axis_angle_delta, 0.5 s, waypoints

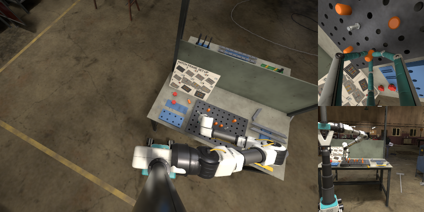R 396 -350 911, 40 -14 -91, -11 98 -19, 18, tips 0 -18 199, 10 5 198, -15 8 199. Base. Camera 28 -6 2040, 36 4 -93, 11 -99 -1

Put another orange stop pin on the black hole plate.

position: -0.1 0.1 -0.5; rotation: 0.41 0.91 -0.08 0.6; gripper: 0.3; thumb: -0.1 1.9 -0.6; index: -0.5 -0.6 -0.2; middle: 2.2 -2.2 -1.2
base: 0.0 0.0 0.0
